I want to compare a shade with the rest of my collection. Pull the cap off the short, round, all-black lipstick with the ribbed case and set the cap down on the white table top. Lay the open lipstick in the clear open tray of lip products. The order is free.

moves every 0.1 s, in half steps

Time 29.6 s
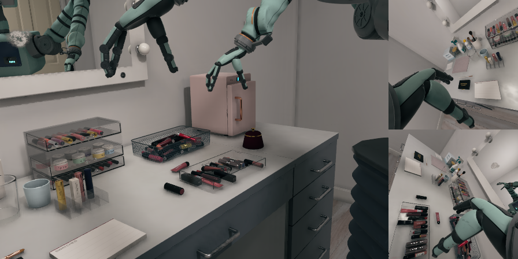C514 R523528482500600500400500495081t513490603i518589604m503590605e598431487 L479506382500600500600500505081t513510603i518411604m503411605e531481315

R503496498 L503496498
R496498491500496500500t500506501i500494501m500494500e492506506
R486500481500490500500t500511501i500489501m500488500e491518519
R476500470500484500500t500511501i500488501m500488500e492536533
R470500462500478500500t500512500i500489500m500488500e493556549 L502498499
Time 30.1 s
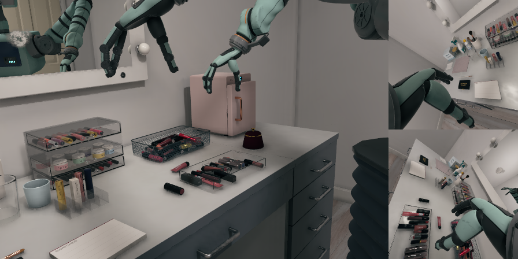C514 R519528477500600500401500486065t513500605i518577606m503578605e597435490 L479506382500600500600500505081t513510603i518411604m503411605e531481316

R462500454501474502500t500511500i500489500m500488500e488574558
R455502448501470502500t500512500i500489500m500488500
R453502445498468501500t500506500i500497500m500498500
R453500445498468501500t501518498i500490499m500495499e471694570
R451500446500470503500t500503500i500498500m500498500
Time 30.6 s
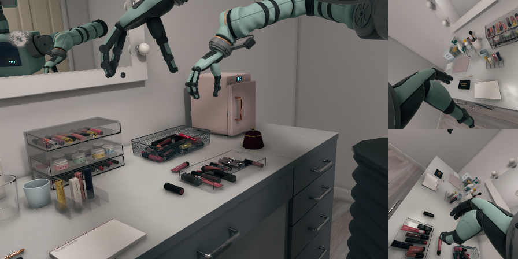C514 R506529463500600499409500458036t513517604i518564605m503567605e592468508 L479507382500600500600500505081t513510603i518411604m503411605e531481316

R450504440501468502500t501509499i500491499m500494499
R451504439500466500500t500495500i500502500m500499500
R451502442500466500500
R457502447501470502500
R464502454500474503500
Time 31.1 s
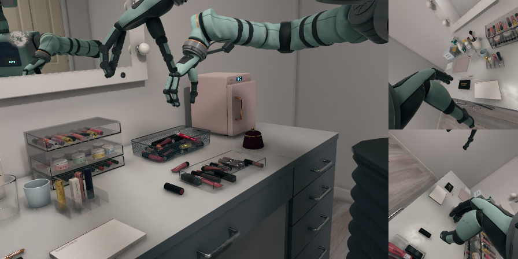C514 R492531448500600500426500433038t513515604i518565605m503565605e572495504 L479507382500600500600500505081t513510603i518411604m503411605e531481315

R470500462500478503500
R476500470501482502500
R485498479500490500500
hold
hold
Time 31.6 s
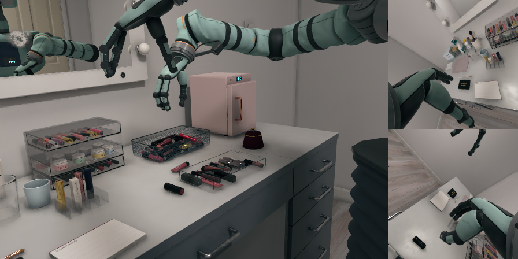C514 R487532443501600500434500425039t513514604i518565605m503565605e563499498 L479507382500600500600500505081t513510603i518411604m503411605e531481316

hold
hold
hold
R503494498
hold
R503494498
